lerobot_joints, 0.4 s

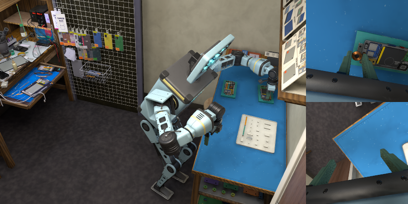R joints 129 51 -77 124 -71 103 -104, 389 -212 1057, 0 0 -100, 0 100 0, 110. L joints 98 79 -67 92 86 -93 36, 462 534 917, 0 0 -100, -40 92 0, 25. Torso joints 399. Base. Camera 850 -1358 2329, -47 60 -65, 79 61 0
{"right_j1.pos": 129.2, "right_j2.pos": 51.3, "right_j3.pos": -77.4, "right_j4.pos": 124.3, "right_j5.pos": -71.2, "right_j6.pos": 103.4, "right_j7.pos": -103.9, "right_grip.pos": 100, "left_j1.pos": 97.5, "left_j2.pos": 78.6, "left_j3.pos": -67.4, "left_j4.pos": 92.4, "left_j5.pos": 86.2, "left_j6.pos": -93.5, "left_j7.pos": 36.4, "left_grip.pos": 23, "t1.pos": 398.8, "forward.pos": 0.0, "left.pos": 0.0, "turn_left.pos": 0.0}

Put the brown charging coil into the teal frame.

{"right_j1.pos": 129.2, "right_j2.pos": 51.3, "right_j3.pos": -77.5, "right_j4.pos": 124.3, "right_j5.pos": -71.2, "right_j6.pos": 103.4, "right_j7.pos": -104.0, "right_grip.pos": 100, "left_j1.pos": 95.4, "left_j2.pos": 83.1, "left_j3.pos": -65.9, "left_j4.pos": 82.3, "left_j5.pos": 87.0, "left_j6.pos": -92.0, "left_j7.pos": 23.1, "left_grip.pos": 21, "t1.pos": 398.8, "forward.pos": 0.0, "left.pos": 0.0, "turn_left.pos": 0.0}
